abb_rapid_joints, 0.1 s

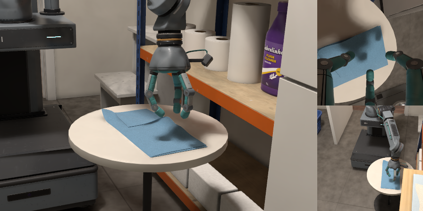R joints -25 76 40 -25 64 55, 736 279 542, 20 -3 -98, 71 -68 17, 59, tips 0 -45 147, 39 23 147, -19 11 147. Torso joints 272. Camera 1645 -152 896, -87 38 -32, 39 92 3
MoveAbsJ [-24.7,76.3,39.6,-25.4,63.5,55.0], vmax, fine, tool0;
g_MoveTo 58.8;
Set_thumb [0.0,-44.8,146.8];
Set_index [38.9,22.7,146.7];
Set_middle [-19.4,11.1,146.6];
Set_torso [272.0];

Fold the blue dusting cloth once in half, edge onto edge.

MoveAbsJ [-22.2,76.9,39.7,-22.3,56.6,66.3], vmax, fine, tool0;
g_MoveTo 59.0;
Set_thumb [0.0,-45.3,146.7];
Set_index [39.1,22.9,146.7];
Set_middle [-19.5,11.0,146.5];
